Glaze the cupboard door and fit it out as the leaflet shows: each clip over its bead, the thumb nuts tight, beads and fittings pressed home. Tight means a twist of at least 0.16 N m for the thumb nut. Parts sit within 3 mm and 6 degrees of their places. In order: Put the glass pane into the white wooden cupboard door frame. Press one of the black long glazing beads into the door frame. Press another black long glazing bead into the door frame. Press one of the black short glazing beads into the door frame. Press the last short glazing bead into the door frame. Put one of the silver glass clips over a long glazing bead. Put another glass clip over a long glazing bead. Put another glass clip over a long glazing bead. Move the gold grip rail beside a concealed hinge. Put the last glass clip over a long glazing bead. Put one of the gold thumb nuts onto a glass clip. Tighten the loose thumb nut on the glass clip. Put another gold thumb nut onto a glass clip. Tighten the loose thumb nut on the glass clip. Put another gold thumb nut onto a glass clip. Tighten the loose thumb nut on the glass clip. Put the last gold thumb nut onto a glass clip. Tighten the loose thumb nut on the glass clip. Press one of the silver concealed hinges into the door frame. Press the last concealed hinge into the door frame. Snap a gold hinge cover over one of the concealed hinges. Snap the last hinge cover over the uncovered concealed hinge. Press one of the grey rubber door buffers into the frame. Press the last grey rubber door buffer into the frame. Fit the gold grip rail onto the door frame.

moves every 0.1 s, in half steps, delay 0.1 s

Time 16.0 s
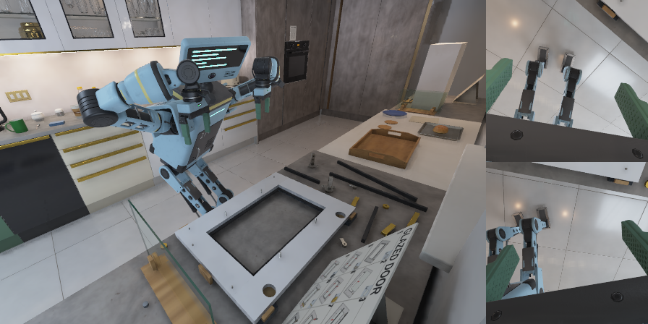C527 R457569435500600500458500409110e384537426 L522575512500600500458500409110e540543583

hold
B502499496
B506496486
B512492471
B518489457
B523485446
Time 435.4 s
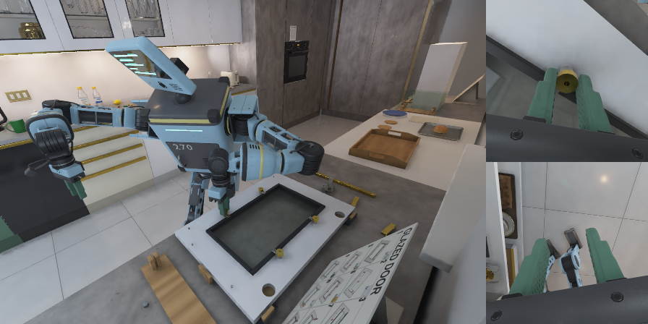C527 R343613417500600500411500546040e303551483 L476637413500600500542500591022e552588422

L500502500500550500500
L500502500500566500500
L500504500500576500500
L500504500500578500500
L500502500500578500500
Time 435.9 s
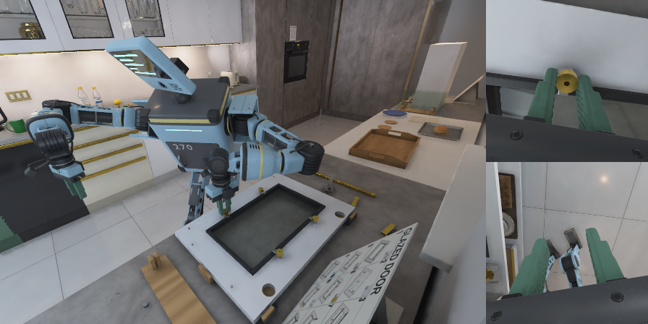C527 R343613417500600500411500546040e303551483 L476637413500600500583500556022e552588422

L500502500500580500500
L500502500500580500500
L500502500500578500500
L500504500500578500500
L500502500500578500500
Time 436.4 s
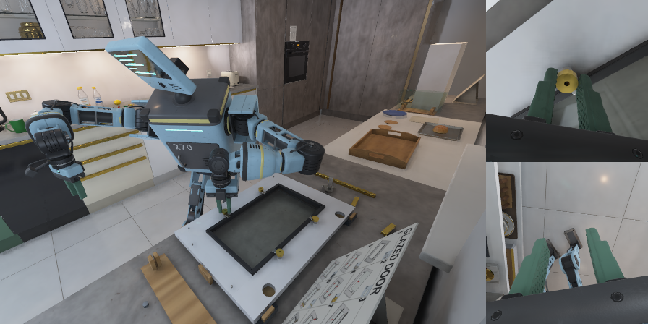C527 R343613417500600500411500546040e303551483 L476637413500600500599500485022e552588422

L500502500500578500500
L500502500500580500500
L500502500500578500500
L500504500500580500500
L500502500500578500500
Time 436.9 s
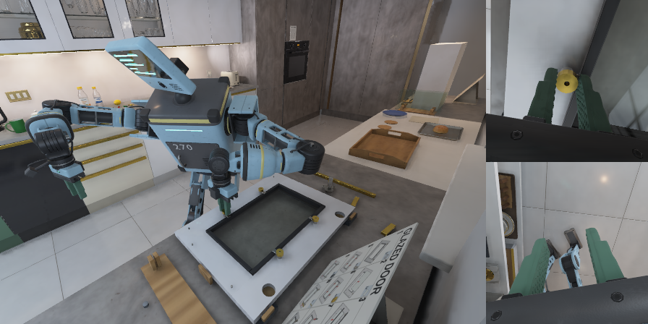C527 R343613417500600500411500546040e303551483 L476637413500600500564500423022e552587422

L500502498500578500500
L500502498500578500500
L500502498500580500500
L500502498500580500500
L500502498500580500500
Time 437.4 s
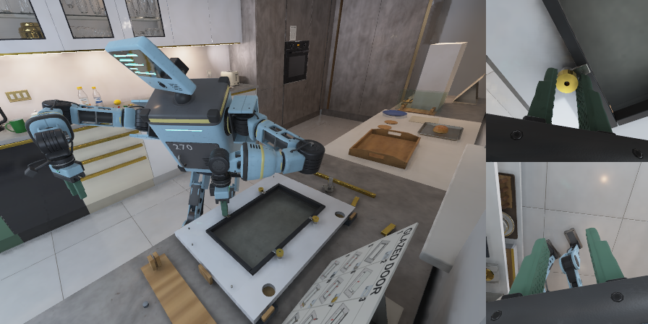C527 R343613417500600500411500546040e303551483 L476637413500600500496500400022e553587422

L500502498500578500500
L500502498500578500500
L500502498500578500500
L500502498498578500500
L500502498498578500500
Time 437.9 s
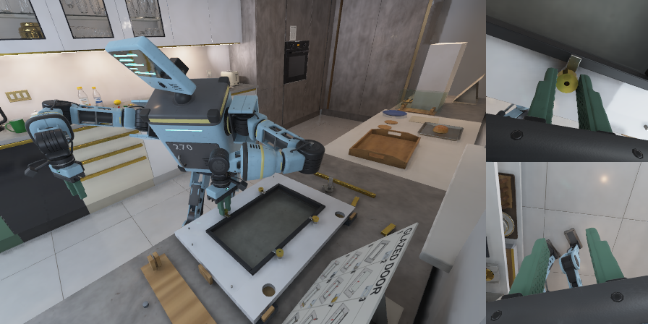C527 R343613417500600500411500546040e303551483 L476637413500600500430500429022e552587422

L500502498500580500500
L500502498500578500500
L500502498500578500500
L500502498500580500500
L500502498500580500500
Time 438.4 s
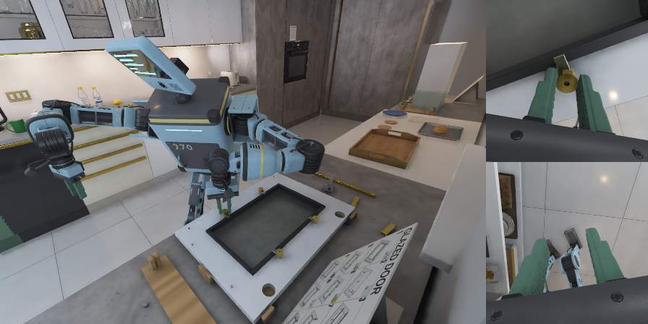C527 R343613417500600500411500546040e303551483 L476637413500600500400500494022e552587422

L500502500500578500500
L498502500498576500500
L498502500500578500500
L500502500500580500500
L500502500500578500500
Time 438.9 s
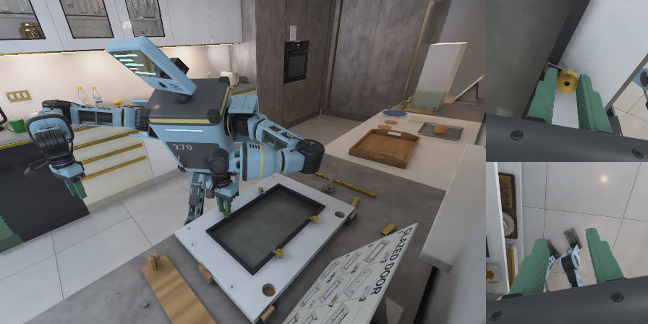C527 R343613417500600500411500546040e303551483 L476637413500600500422500562022e552587422

L500502500500562500500
L500502500500542500500
L500502500500522500500
hold
hold
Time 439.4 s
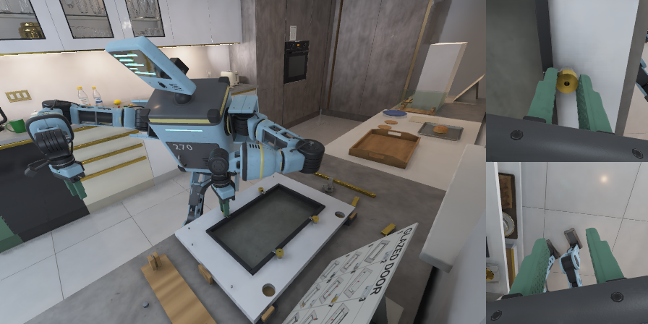C527 R343613417500600500411500546040e303551483 L476637413500600500454500589022e552586422

L498500500
L498500500500500500514
L500498500500500500509
hold
hold
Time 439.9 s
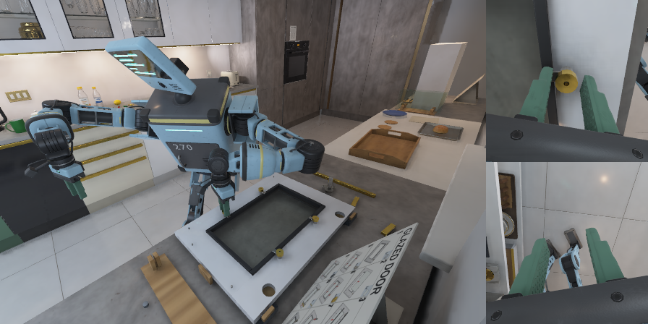C527 R343613417500600500411500546040e303551483 L476637413500600500455500589031e552586422

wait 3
L500500500500478500500
L500500500500452500500
L500500500500424500500
L500500500500404500500e500500500
L500500500500396500500
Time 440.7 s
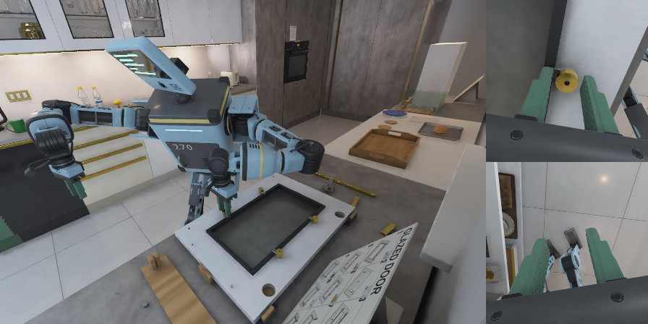C527 R343613417500600500411500546040e303551483 L476637413500600500428500570031e552587422

L500500500500394500500
L500500502500394500500
L500500502500392500500
L500500500500392500500e500502500
L500500500500394500500
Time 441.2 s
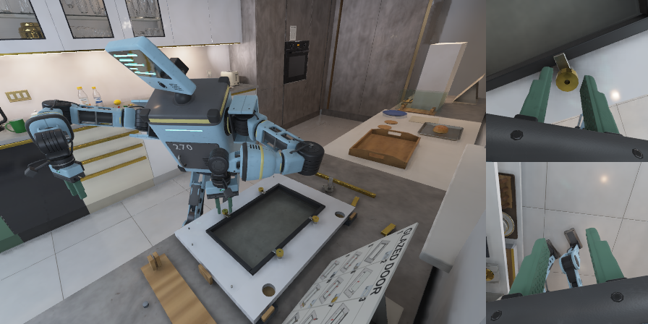C527 R343613417500600500411500546040e303551483 L476637413500600500402500478031e552589422

L500500500500394500500
L500500500500392500500
L500500500500394500500
L500500498500394500500e500502502
L500500500500394500500e500500502
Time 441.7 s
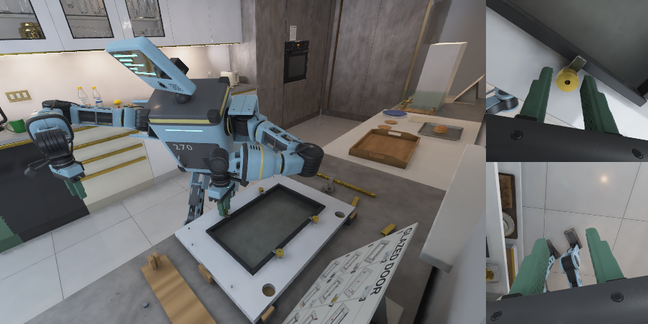C527 R343613417500600500411500546040e303552483 L476637413500600500465500406031e552590422

L500500500500392500500e500502502
L502500500500394500500e500506500
L502500498500394500500e500506500
L500500500500394500500
L500498500500394500500
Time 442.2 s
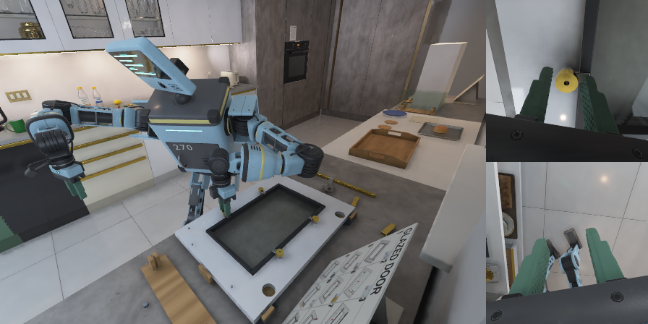C527 R343614417500600500411500546040e303552483 L476637413500600500559500420031e552591423

L500500500500392500500
L500502500500392498500
L500502500500394498500
L500500500500392500500e500502502
L500500502500394500500e500500502
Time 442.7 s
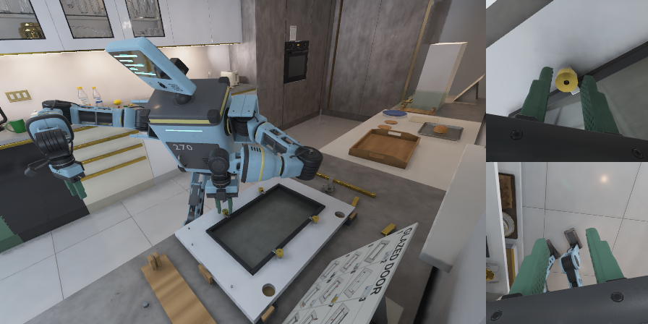C527 R343613417500600500411500546040e303552483 L476637413500600500600500506031e551594423

L500500500500394500500e498504502
L498502500500404500500e498508500
L498500500500418500500
L500500500500440500500
L500500500500460500500
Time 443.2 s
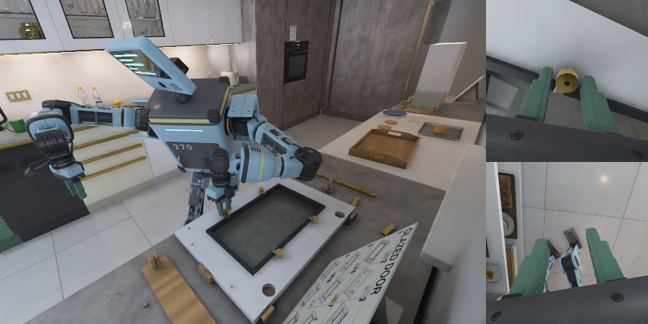C527 R343613417500600500411500546040e303551483 L476637413500600500557500582031e551595423

L500500500500480500500
L500500500500494500500
hold
L500500500500500500497
hold
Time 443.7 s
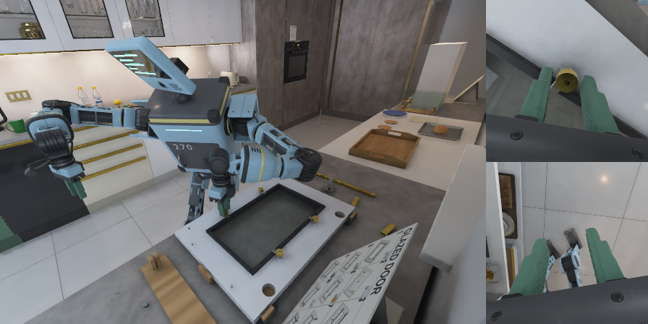C527 R343613417500600500411500546040e303551483 L476637413500600500540500592031e551596424

L500500500500500500497
hold
L500500500500500500497
hold
L500500500500500500497
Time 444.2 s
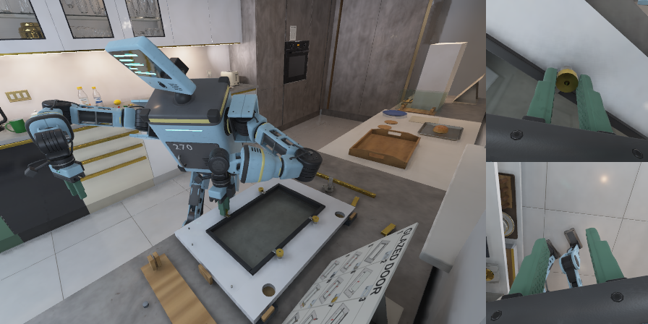C527 R343613417500600500411500546040e303551483 L476637413500600500540500592023e551596424

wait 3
L500500500500522500500
L500500500500548500500
L500500500500576500500
L500500500500596500500
L500500500500604500500e504488498
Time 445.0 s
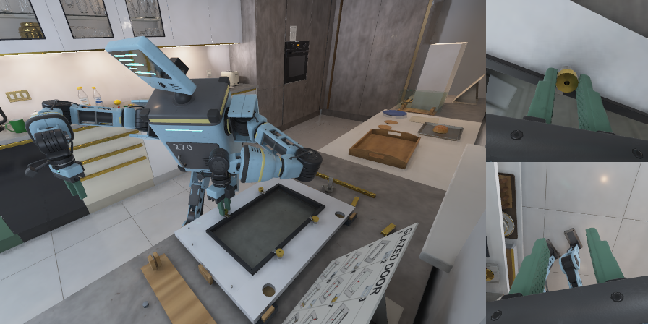C527 R343613417500600500411500546040e303551483 L476637413500600500568500574022e551595423

L502500500500608500500e504486498
L500500500500608500500e502490498
L500500500500606500500e502492500
L500500500500608500500e502492500
L500500500500606500500e502492498
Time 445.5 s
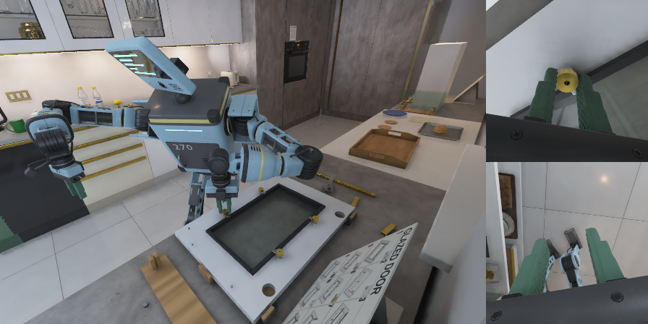C527 R343613417500600500411500546040e303551483 L476637413500600500599500484022e552593423

L500500500500606500500
L500500500500608500500
L500500500500608500500
L500500500500606500500
L500500500500606500500
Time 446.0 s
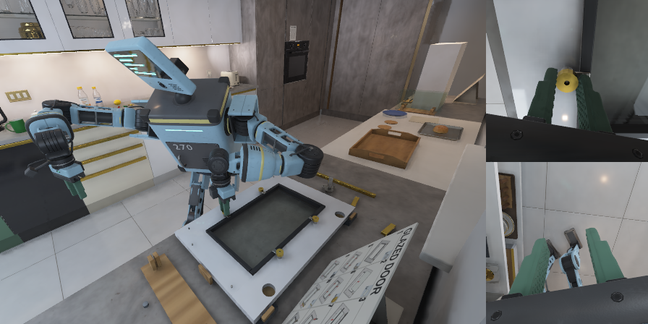C527 R343613417500600500411500546040e303552483 L476637413500600500541500409022e552591423

L500500500500606500500e504488500
L500500500500606500500e504486500
L500500500500606500500
L500500500500606500500
L500500500500608500500
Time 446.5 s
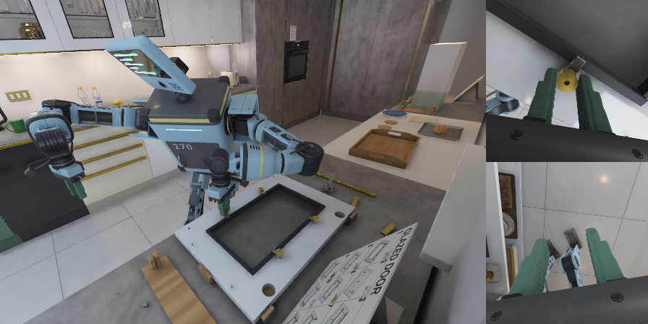C527 R343613417500600500411500546040e303551483 L476637413500600500446500416022e552589422

L500500500500608500500
L500500500500608500500
L502500498500606500497e502490498
L502500500500606500500e502488498
L500500500500608500500e500492498
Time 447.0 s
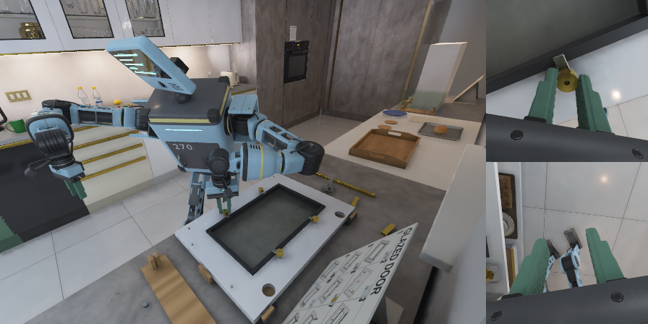C527 R343613417500600500411500546040e303551483 L476637413500600500400500500021e552588422

L500500500500606500500e498494498
L500500500500594500500e498494498
L500500500500582498500
L500500500500562500500
L500500500500542500500
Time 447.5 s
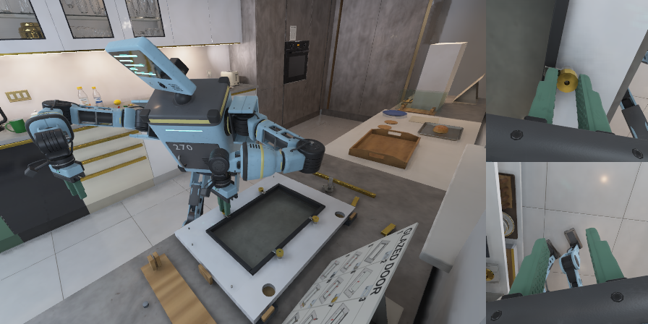C527 R343613417500600500411500546040e303552483 L476637413500600500438500579021e552586422

L500500500500520500500
L500500500500506500510
hold
hold
hold
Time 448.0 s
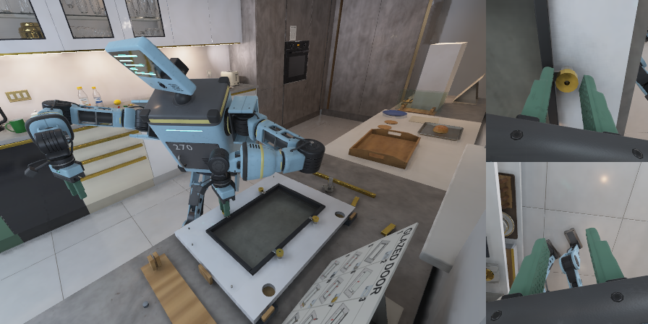C527 R343613417500600500411500546040e303552483 L476637413500600500455500589031e553586422

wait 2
L500500500500478500500
L500500500500452500500
L500500500500424500500
L500500500500406500500
L500500498500396500500e498500500
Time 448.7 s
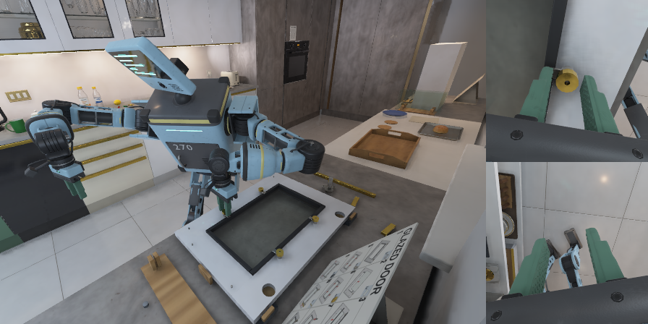C527 R343613417500600500411500546040e303552483 L476637413500600500428500570031e552587422

L500500500500394500500e498498500
L500500500500392500500
L500500500500392500500
L500500500500394500500
L500500500500394500500
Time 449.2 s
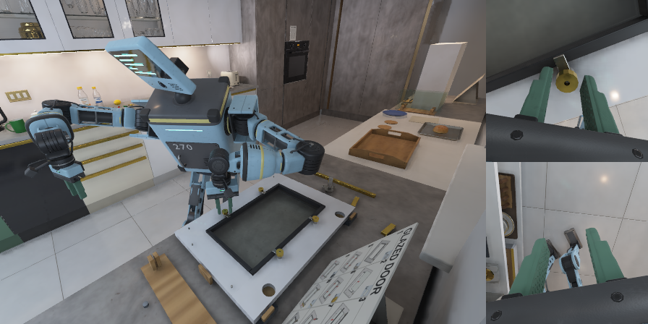C527 R343613417500600500411500546040e303551483 L476637413500600500402500479031e552588422

L500500500500392500500e500502500
L500500500500392500500
L500498500500394500500
L500500500500394500500
L500500500500394500500
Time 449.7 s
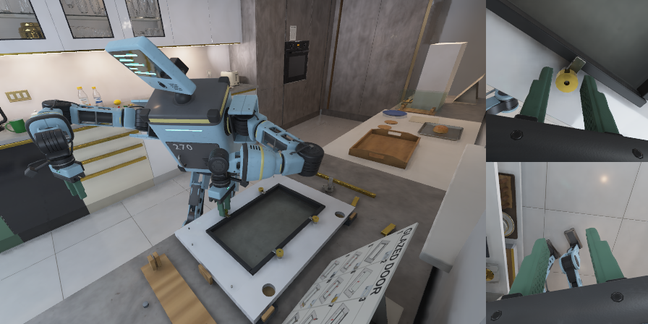C527 R343613417500600500411500546040e303551483 L476637413500600500465500406031e552590422

L500500500500392500500e500502502
L500500500500394500500
L500500500500394500500
L500502500500392500500
L500500500500392500500
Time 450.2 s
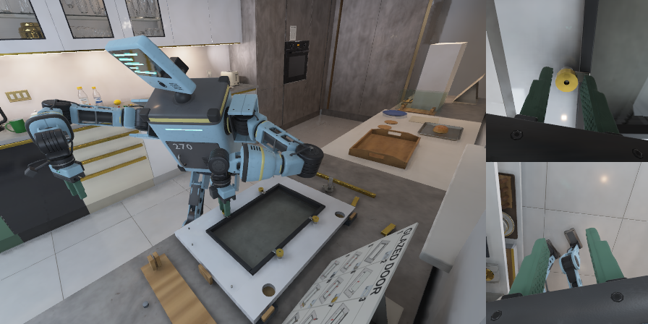C527 R343613417500600500411500546040e303551483 L476637413500600500559500419031e552592423

L500500500500394500500e500502498
L500500500500394500500e500502498
L500500500500392500500e498506500
L500500500500392500500e498506500
L500500502500394500500e498506500
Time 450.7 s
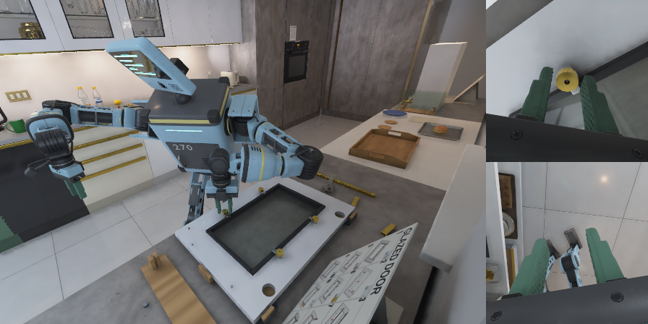C527 R343613417500600500411500546040e303552483 L476637413500600500600500506031e552593423

L500500500500396500500e496508502
L500500500500404500500e496508502
L500502500500418500500e498506500
L500500500500438500500
L500498500500460500500
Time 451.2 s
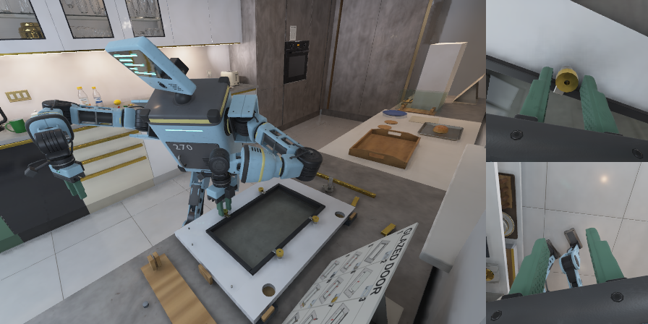C527 R343613417500600500411500546040e303552483 L476637413500600500557500582031e551595423

L500500500502482500500
hold
L500500500500500500500
L500500500500500500497
hold
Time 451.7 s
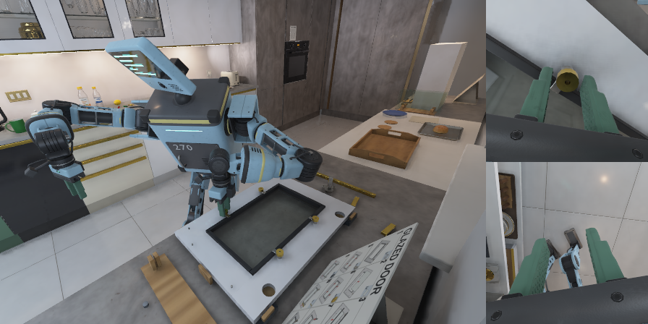C527 R343613417500600500411500546040e303552483 L476637413500600500541500591031e551596423

L500500500500500500497
hold
L500500500500500500497
hold
L500500500500500500497
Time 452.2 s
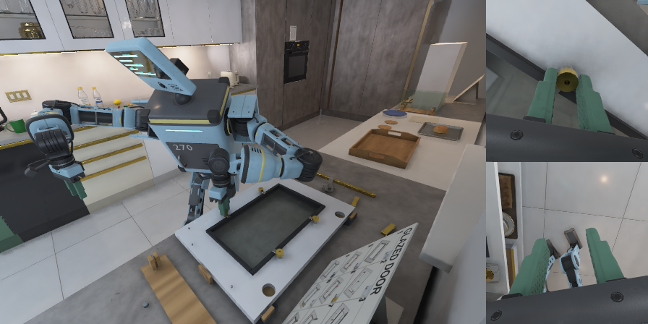C527 R343613417500600500411500546040e303552483 L476637413500600500540500591022e551596423

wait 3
L500500500500522500500
L500500500500548500500
L500500500500576500500
L500500500500594500500
L500500500500604500500e502488500
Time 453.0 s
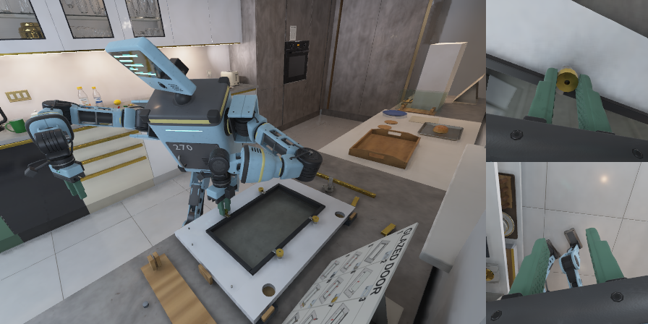C527 R343613417500600500411500546040e303552483 L476637413500600500568500574021e551595423

L500500500500606500500e504486500
L500498500500608500500e502488498
L500498500500608500500
L500498500500606500500
L500498500500608500500
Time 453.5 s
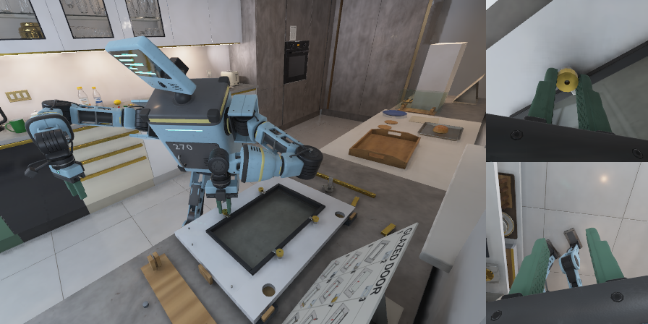C527 R343613417500600500411500546040e303551483 L476637413500600500599500485021e551593423

L500498500500606500500
L500498500500606500500
L500498500500606502500e504488500
L502500500500606502500e506486500
L502500500500606500500e504490500
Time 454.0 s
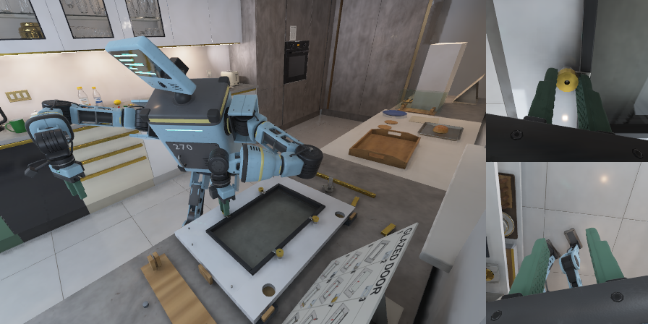C527 R343613417500600500411500546040e303551483 L476637413500600500541500409021e552591423

L502500500500606500500e500492500
L500500500500606500500
L500500500500608500500
L500500500500608500500
L500500500500606500500
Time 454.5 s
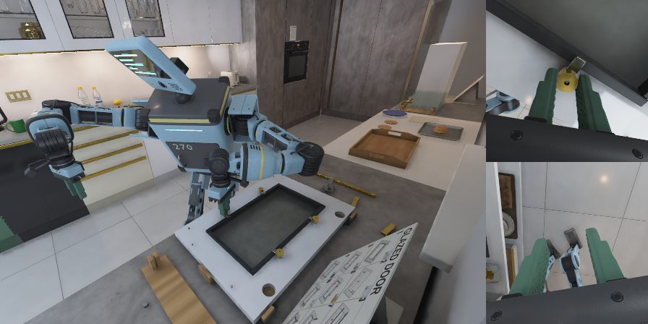C527 R343613417500600500411500546040e303551483 L476637413500600500446500416021e552589423

L500500500500606500500
L500502500500606500500e502488498
L500500500500606500500
L502500500500608500500
L502500500500608500500
